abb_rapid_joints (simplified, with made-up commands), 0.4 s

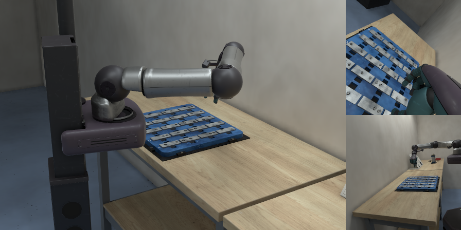R joints 26 85 91 91 -59 63 -48, 481 267 174, 0 1 -100, -27 96 0, 34, tips 15 13 124, 15 80 125, 7 44 74, -10 40 66, -21 39 60. Torso joints 769. Base. Camera -137 -1435 810, 25 90 -37, 96 -26 0
MoveAbsJ [26.5,85.4,90.7,90.8,-59.0,63.4,-47.7], v10, fine, tool0;
g_MoveTo 33.8;
Set_thumb [15.2,13.2,124.0];
Set_index [14.8,80.2,125.0];
Set_middle [6.5,43.9,73.7];
Set_ring [-9.8,40.0,65.8];
Set_little [-21.3,38.7,59.5];
Set_torso [768.6];
Set_base [0.0,0.0,0.0];

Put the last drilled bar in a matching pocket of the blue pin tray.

MoveAbsJ [27.2,84.4,92.0,90.0,-57.5,65.5,-48.5], v50, fine, tool0;
Set_thumb [15.3,12.7,124.0];
Set_index [15.0,80.5,125.1];
Set_middle [6.6,43.9,73.3];
Set_ring [-9.8,40.0,65.2];
Set_little [-20.7,38.5,59.4];
Set_torso [767.7];
Set_base [-0.1,0.2,0.0];
